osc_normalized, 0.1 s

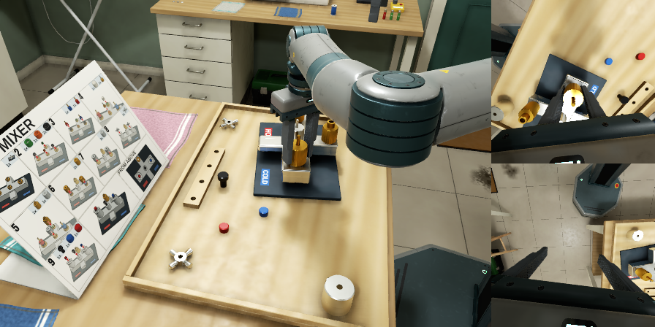R 476 -214 264, 0 0 -100, 0 100 0, 128. L 520 315 97, 0 0 -100, 60 80 0, 44. Base. Camera 300 1063 687, 33 -71 -63, -91 -42 0

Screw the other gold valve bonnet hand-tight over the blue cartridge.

[0.000, 0.000, 0.000, 0.000, 0.000, 0.000, -1.00, 0.001, 0.003, -0.001, -0.001, 0.003, -0.341, 0.44, 0.000, 0.000, 0.000]
